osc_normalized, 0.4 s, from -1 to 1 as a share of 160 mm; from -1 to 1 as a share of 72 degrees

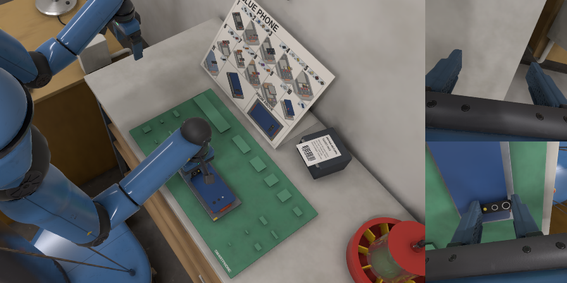R 434 -187 53, 0 0 -100, -100 6 0, 43. L 519 270 132, 1 0 -100, 0 100 0, 94. Base. Camera 125 -563 1069, 35 36 -86, 78 -63 6

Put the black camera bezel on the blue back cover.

[0.029, -0.495, 0.004, 0.000, 0.000, 0.000, 0.21, 0.000, 0.000, 0.000, 0.000, 0.000, 0.000, -1.00, 0.000, 0.000, 0.000]
